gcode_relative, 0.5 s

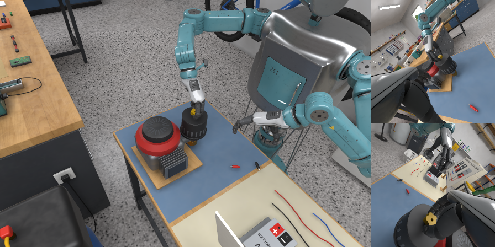R 527 -81 208, 0 -1 -100, 27 96 -1, 28, tips 15 25 125, 21 67 126, 4 68 126. L 460 161 253, 6 -8 -99, -59 80 -11, 96, tips 15 21 118, 21 -115 119, 4 -116 120. Base. Camera 965 437 846, -42 -55 -72, -82 57 4

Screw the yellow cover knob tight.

T1 G91 G1 X0.6 Y1.1 Z-0.1 A0.3 B-0.1 C-45.7 S11.1
T1 M100 (thumb) 0.0 6.9 -2.1
T1 M100 (index) -0.4 -6.1 -1.8
T1 M100 (middle) 0.1 -5.6 -1.7
